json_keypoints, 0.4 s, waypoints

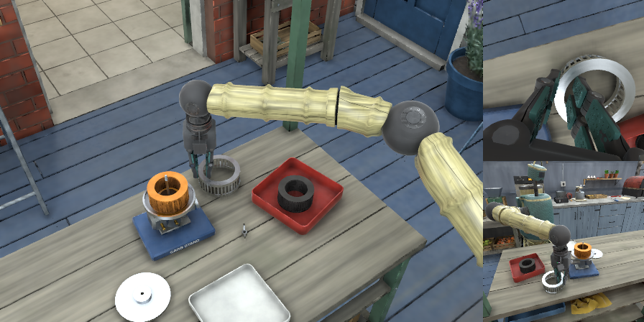R 970 -212 841, 0 1 -100, -71 -70 -1, 21. Base. Camera 277 428 1808, 46 -53 -71, -75 -66 0
{"arm": {"points": [969.7, -212.7, 961.3, 984.9, -197.6, 841.4, 955.7, -226.2, 841.1]}, "base": [0.0, 0.0, 0.000]}

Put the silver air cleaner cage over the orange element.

{"arm": {"points": [969.6, -212.7, 982.7, 977.4, -205.1, 862.7, 963.1, -219.1, 862.6]}, "base": [0.2, 0.0, 0.000]}
